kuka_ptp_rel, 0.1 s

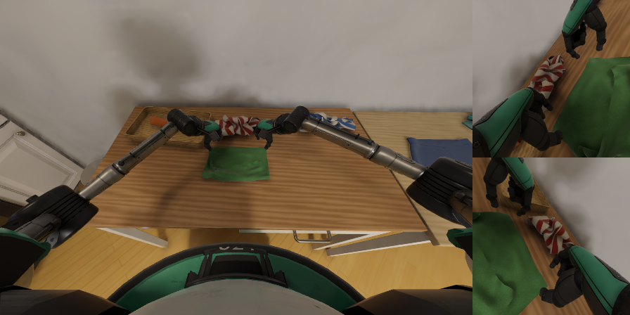R joints 53 42 -69 93 48 -49 23, 536 -111 875, 0 0 -100, 87 50 0, 28, tips 15 17 124, 15 77 125, 6 44 74, -10 40 66, -21 39 59. L joints 36 32 -47 94 38 -60 12, 528 92 875, 0 -1 -100, -86 51 -1, 27, tips 15 -17 124, 15 -76 125, 7 -43 74, -10 -40 66, -21 -39 60. Torso joints 335. Base. Head 0 52. Camera 94 0 1381, 58 0 -81, 0 -100 0

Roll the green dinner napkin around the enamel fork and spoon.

R: PTP_REL {A1 -0.46, A2 -0.17, A3 0.12, A4 0.01, A5 -1.41, A6 -0.18, A7 1.83}
R: GRIP(28.2)
L: PTP_REL {A1 -0.12, A2 -0.26, A3 -0.12, A4 -0.14, A5 -0.87, A6 -0.11, A7 0.72}
